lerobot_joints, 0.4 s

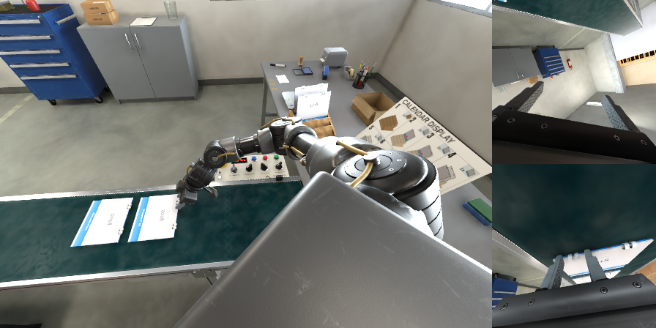R joints 54 39 -81 94 -38 -22 73, 567 -155 17, 38 44 -81, -76 65 0, 40. L joints 45 30 -37 135 -30 -100 46, 586 222 384, 96 15 -22, -2 85 52, 110. Torso joints 694. Base. Head -46 49. Camera 105 -56 688, 46 -47 -75, -72 -70 0
{"right_j1.pos": 54.3, "right_j2.pos": 38.6, "right_j3.pos": -80.6, "right_j4.pos": 93.6, "right_j5.pos": -38.1, "right_j6.pos": -22.3, "right_j7.pos": 72.5, "right_grip.pos": 36, "left_j1.pos": 44.8, "left_j2.pos": 29.7, "left_j3.pos": -36.5, "left_j4.pos": 135.0, "left_j5.pos": -30.2, "left_j6.pos": -100.1, "left_j7.pos": 45.5, "left_grip.pos": 100, "t1.pos": 694.3, "forward.pos": 0.0, "left.pos": 0.0, "turn_left.pos": 0.0, "pan.pos": -45.9, "tilt.pos": 48.7}

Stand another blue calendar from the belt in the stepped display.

{"right_j1.pos": 54.1, "right_j2.pos": 38.2, "right_j3.pos": -80.6, "right_j4.pos": 92.8, "right_j5.pos": -37.7, "right_j6.pos": -22.1, "right_j7.pos": 72.0, "right_grip.pos": 0, "left_j1.pos": 44.9, "left_j2.pos": 29.7, "left_j3.pos": -36.6, "left_j4.pos": 134.9, "left_j5.pos": -30.2, "left_j6.pos": -99.9, "left_j7.pos": 45.6, "left_grip.pos": 100, "t1.pos": 694.2, "forward.pos": 0.0, "left.pos": 0.0, "turn_left.pos": 0.0, "pan.pos": -45.8, "tilt.pos": 48.7}
